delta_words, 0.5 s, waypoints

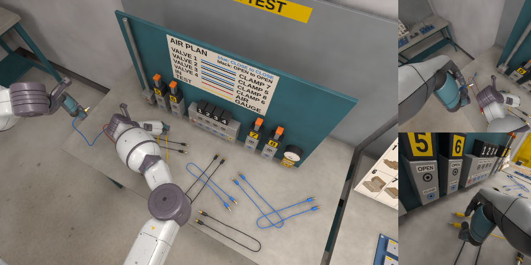R -240 1111 605, 2 95 31, 100 -2 -3, 8, tips 24 38 133, 26 79 135, 8 54 93. L -447 770 496, 36 93 1, 64 -24 -73, 0, tips 25 -43 134, 28 -69 136, 9 -55 79. Base. Camera 1949, -3 88 47, 100 3 0

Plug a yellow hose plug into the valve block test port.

R left 5 down 28 away 18 tipaway 0 close 1t500500500i500501500m500500500 L right 0t500497498i501505497m500500500 B500500500
